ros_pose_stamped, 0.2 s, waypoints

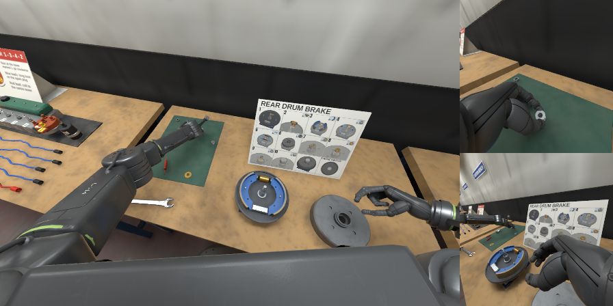R 234 -372 221, -5 77 -64, 100 7 0, 19, tips 12 23 104, 20 55 105, 6 55 105, -8 33 56, -18 33 50. L 725 124 36, 38 -38 -84, -71 -71 0, 4, tips 9 -27 104, 17 -49 106, 5 -37 53, -8 -34 49, -18 -33 44. Base. Head -3 54. Camera 126 -6 643, 58 -3 -81, -5 -100 0
right_pose: {position: {x: 0.2338, y: -0.3722, z: 0.2206}, orientation: {x: -0.619, y: -0.661, z: -0.288, w: 0.310}}
right_gripper: {position: 0.0193}
right_thumb: {thumb_x: 0.0122, thumb_y: 0.0230, thumb_z: 0.1041}
right_index: {index_x: 0.0196, index_y: 0.0547, index_z: 0.1049}
right_middle: {middle_x: 0.0057, middle_y: 0.0552, middle_z: 0.1053}
right_ring: {ring_x: -0.0085, ring_y: 0.0335, ring_z: 0.0558}
right_little: {little_x: -0.0181, little_y: 0.0331, little_z: 0.0501}
left_pose: {position: {x: 0.7251, y: 0.1237, z: 0.0361}, orientation: {x: 0.886, y: -0.367, z: 0.261, w: 0.108}}
left_gripper: {position: 0.0038}
left_thumb: {thumb_x: 0.0093, thumb_y: -0.0266, thumb_z: 0.1044}
left_index: {index_x: 0.0175, index_y: -0.0486, index_z: 0.1058}
left_middle: {middle_x: 0.0053, middle_y: -0.0373, middle_z: 0.0535}
left_ring: {ring_x: -0.0079, ring_y: -0.0338, ring_z: 0.0488}
left_little: {little_x: -0.0178, little_y: -0.0334, little_z: 0.0443}
base: {forward: 0.0000, left: 0.0000, turn_left: 0.000}
head: {pan: -0.051, tilt: 0.950}

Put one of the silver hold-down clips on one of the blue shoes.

right_pose: {position: {x: 0.2332, y: -0.3719, z: 0.2207}, orientation: {x: -0.619, y: -0.661, z: -0.288, w: 0.310}}
right_gripper: {position: 0.0196}
right_thumb: {thumb_x: 0.0122, thumb_y: 0.0223, thumb_z: 0.1041}
right_index: {index_x: 0.0193, index_y: 0.0545, index_z: 0.1048}
right_ring: {ring_x: -0.0085, ring_y: 0.0339, ring_z: 0.0555}
right_little: {little_x: -0.0178, little_y: 0.0327, little_z: 0.0498}
left_pose: {position: {x: 0.7013, y: 0.1124, z: 0.0860}, orientation: {x: 0.878, y: -0.386, z: 0.258, w: 0.113}}
left_gripper: {position: 0.0000}
left_thumb: {thumb_x: 0.0172, thumb_y: -0.0375, thumb_z: 0.1020}
left_index: {index_x: 0.0153, index_y: -0.0360, index_z: 0.1012}
left_middle: {middle_x: 0.0053, middle_y: -0.0372, middle_z: 0.0535}
left_ring: {ring_x: -0.0080, ring_y: -0.0343, ring_z: 0.0480}
left_little: {little_x: -0.0176, little_y: -0.0338, little_z: 0.0439}
